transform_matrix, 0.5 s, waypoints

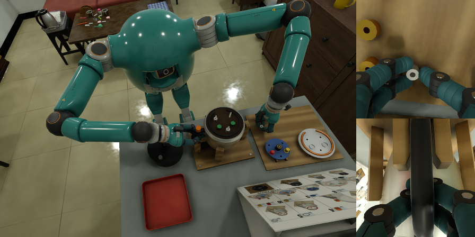R 484 98 131, 1 84 -54, -100 1 0, 0, tips 0 14 138, 12 -2 141, -12 -5 141. L 452 393 25, -1 0 -100, 100 3 -1, 5, tips 0 11 145, 12 -11 146, -12 -11 146. Base. Camera 798 20 784, -54 1 -84, 19 97 -11
right matrix: -0.004 -1.000 0.013 0.484 -0.541 0.013 0.841 0.098 -0.841 -0.004 -0.541 0.131; gripper: 0.000; thumb: 0.000 0.014 0.138; index: 0.012 -0.002 0.141; middle: -0.012 -0.005 0.141
left matrix: -0.034 0.999 -0.008 0.452 0.999 0.034 -0.001 0.393 -0.001 -0.008 -1.000 0.025; gripper: 0.005; thumb: 0.000 0.011 0.145; index: 0.012 -0.011 0.146; middle: -0.012 -0.011 0.146
base: 0.000 0.000 0.000

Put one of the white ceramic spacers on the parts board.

right matrix: -0.005 -1.000 0.013 0.486 -0.541 0.013 0.841 0.094 -0.841 -0.003 -0.541 0.132; thumb: 0.000 0.031 0.122; index: 0.012 -0.019 0.131; middle: -0.012 -0.019 0.132
left matrix: -0.034 0.999 -0.010 0.452 0.999 0.034 0.000 0.392 0.000 -0.010 -1.000 0.023; gripper: 0.017; thumb: 0.000 0.018 0.146; index: 0.012 -0.017 0.147; middle: -0.012 -0.017 0.147
